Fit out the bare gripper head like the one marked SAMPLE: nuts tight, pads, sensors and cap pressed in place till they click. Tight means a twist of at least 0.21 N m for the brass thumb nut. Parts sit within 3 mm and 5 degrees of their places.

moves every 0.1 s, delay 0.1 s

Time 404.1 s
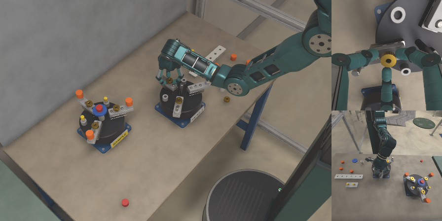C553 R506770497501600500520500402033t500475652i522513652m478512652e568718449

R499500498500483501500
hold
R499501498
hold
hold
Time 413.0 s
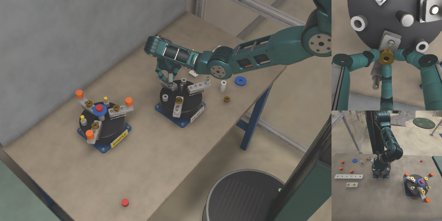C553 R506770497500600502423501437021t500478652i518510652m488507652e551704455

Ri488490493m512490492
R501499500500500500500i488489493m512489492
Ri488489493m512489492
Ri488489493m512489492
Ri488489493m512489492
Ri488490494m511490493
Rt500507498i494495498m505495497
Rt500499500i499500500m500500501
Ri501500500m499500500
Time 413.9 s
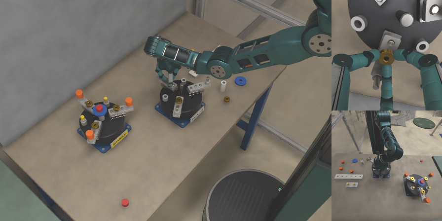C553 R506770497500600502422502437022t500478652i518511652m487507652e551704455

R501500500t500498499i501501499m499501499
Rt500498499i502501499m499501499
Rt500497500i503501499m498501499
Rt500496500i505503500m490506499
Rm490506500
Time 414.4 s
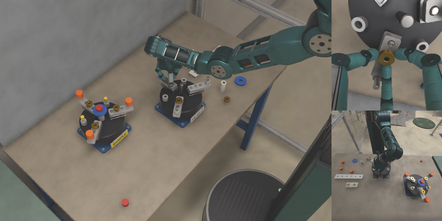C553 R506770497500600502422502437028t500474652i521512651m485509652e551704455

Ri502501501m492504501
hold
R501500500499499500500
R503501499498498500500
R504501499498486500500t500500501
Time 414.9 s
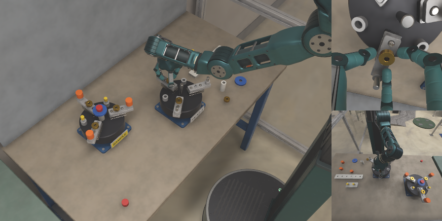C553 R506770497500600502423501436040t500472652i525514652m475514653e551704455

R502501500499469500500
R501500500500457500500
R500499499500452500500
R501500499500451500500
R501500500500452501500
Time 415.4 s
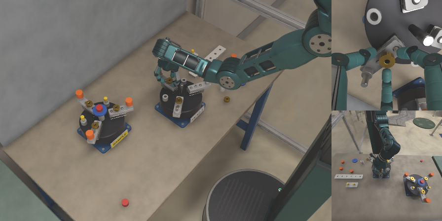C553 R507770496500600500469500405040t500471653i524514652m475514653e560713451

R501500501500452501500
R501500501500453500500
R500500500501465500500
R500500500501483501500
hold
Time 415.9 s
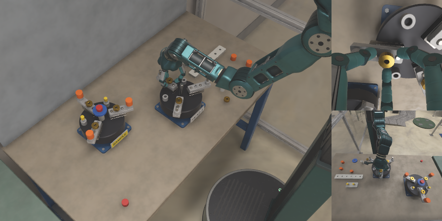C553 R507770497500600500547500412040t500472653i524514652m475514653e572721448

hold
Rt500502500m501500500
Rt500506500i496498500m504497500
hold
Rt500506500i496498500m505497500
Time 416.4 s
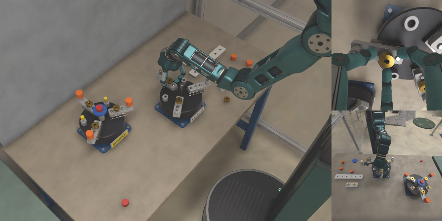C553 R507770496500600500551500414037t500474653i524514652m476514653e573721448

Rt500506500i496498500m505497500
Rt500506500i496498500m505497500
Rt500501499i496498500m505497500
Ri496498500m500500499
Rt500507497i496498498m506497497
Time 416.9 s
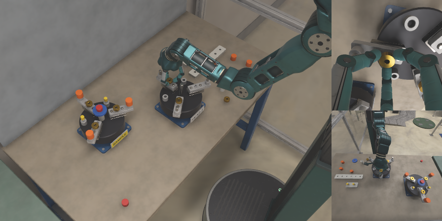C553 R507770497500600500550500414025t500479653i518511653m482510653e573721448

Rt500513496i490494495m511493494
Rt500515494i487492492m516491492
R500500500500509500500t500512495i489493494m513492493
R501500500500524500500m512492494
R501500499500535500500i490494495
R501500499500538499500
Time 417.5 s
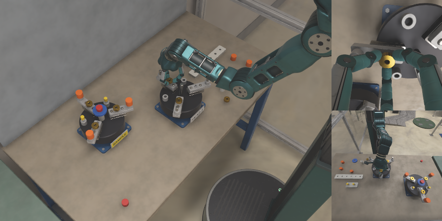C553 R507770497499600500536500407022t500481653i517510652m483510652e571721448

R500500499499538499500i489493494m513492493
R500500499500539500500t500513494i487492493m515491492
R500500499500539500500t500514493i486491492m516490491
R500500499500538499500i485491492m517490491
R500500499499538499500t500512495i487493494m515491493
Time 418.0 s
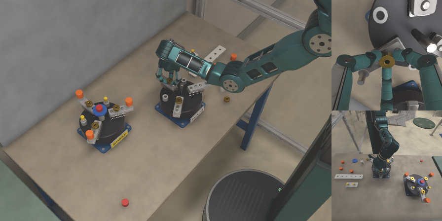C553 R507770497499600500468500405022t500482653i517510652m483510652e561714450

R500499499500538500500t500511496i489494495m513492494
R500499499500528500500t500512495i487493494m515491493
R500499500500513500500t500511496i489494495m512492494
Rm512492494
Rm512492494
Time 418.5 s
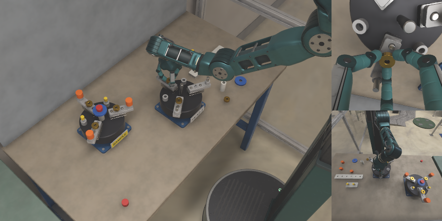C553 R507770497500600500424500435022t500482653i517510652m483510653e553705455

Ri489494494
hold
R499500499
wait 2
Rt500508496i492495496m509494495
Rt500502499i498499499m503498499
Rt500499500i501500500m499500500
Rt500499500i501501500m499501500
Rt500499500i502501500m498501500
Rt500498500i502501500m498501500
Rt500495500i504502500m496502500
Rt500495499i502501500m498501500
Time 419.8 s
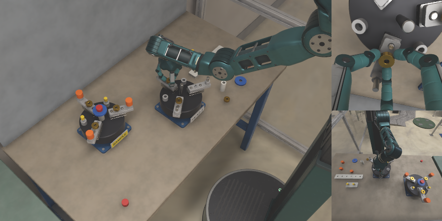C553 R507770496500600500424500435028t500478654i520511652m480511653e552705455

Rt500497499
Rt500500499
R500499500500496500500
R500500500500479500500
R500500500500462500500
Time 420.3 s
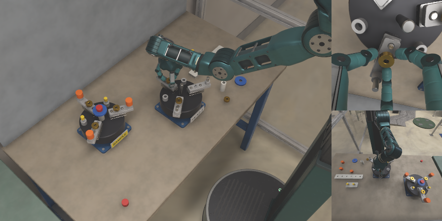C553 R507770496500600500425500433034t500474652i522512652m478513653e553705455

R501500500500454500500
R501500500500453500500
R501500500500453500500
R501500500500453500500
R501501500500452500500
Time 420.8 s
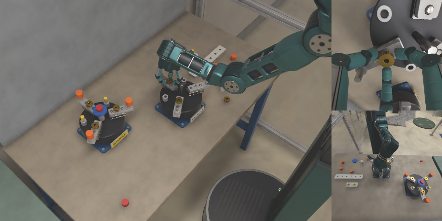C553 R507770496500600499494499400034t500475652i522512652m478513653e564717449

R501501501501457501500
R500500501501474501500
hold
R500500500
R500500500500500500500
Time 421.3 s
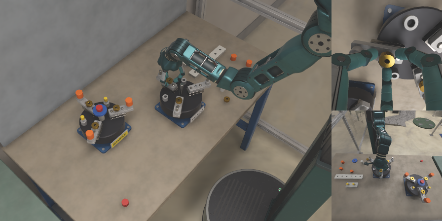C553 R507770497500600500550500413034t500475652i522512652m478513653e572721448

hold
hold
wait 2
R501500499
R501501499
hold
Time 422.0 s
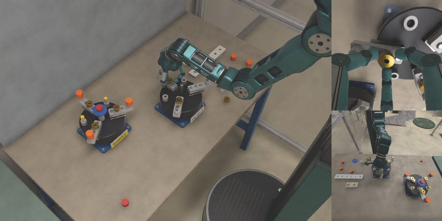C553 R507770496500600500550500413034t500475652i522512652m478513653e572721448

hold
Rm501499499
Rt500505500i496498500m505497499
Rm505497500
Rt500505500i496498500
Rt500499500i496498500m501499500
Rt500499500i496498500m500500499
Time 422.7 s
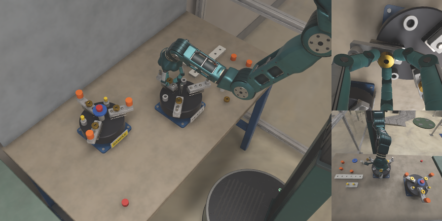C553 R507770496500600500550500413026t500478653i518510652m482510653e573721448

Rt500502499i499500499m502499499
Rt500508497i494496496m509495496
Rt500511496i489494494m513492494
R500500500500510500500
R500499500500525500500i489494495
R500499500500535500500
R500499500500538500500m512493494
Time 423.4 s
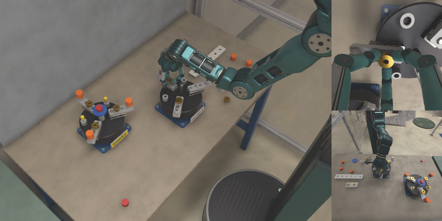C553 R507770496500600500535500406023t500479652i516509652m483510652e571721448

R500499500500538500500
R500499501500538500500
R500499501500538500500
R501499500500538499500
R501499500500538499500t500510496i488493494m515492493
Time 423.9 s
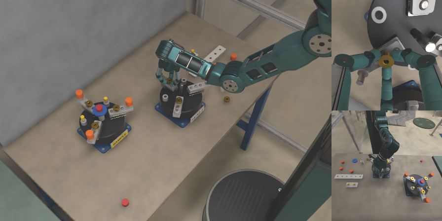C553 R507770496499600500467500406023t500480652i516509652m483510652e561714450

R501499501499538500500t500511495m516492492
R501499501499529500500t500512495i487493493m517491492
R501499500500514500500t500513494i485492492m518491490
Rm518491490
Ri485492492m518491490
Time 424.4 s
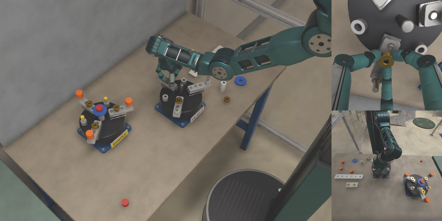C553 R507770496500600500423500436022t500480652i516509652m483510652e552705455

Rt500512495i486492493m517491491
Rt500506498i493496497m508496496
Rt500499500i500500501m500500501
Ri501500500m499500500
Rt500498500i501501500m499501500
R501500501t500498500i502501499m499501499
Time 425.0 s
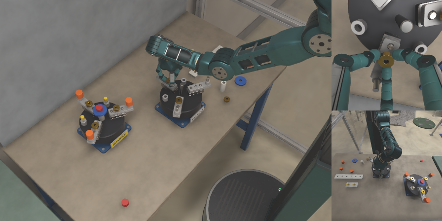C553 R507770496500600500423500436026t500478652i517510653m481511653e552705455

Rt500497500i502501499m499501499
Rt500499500
hold
R500500499500488500500
R499500499500469500500
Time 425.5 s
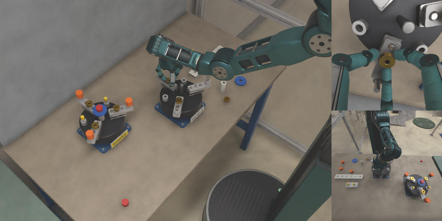C553 R507770497500600500424500435030t500476652i519511652m479512652e553705455

R500500499500456500500t500499500i501501501m499500500
R501500499500452500500i502501501
R501500500500451500500
R500500501500452500500
R500500501500452501500
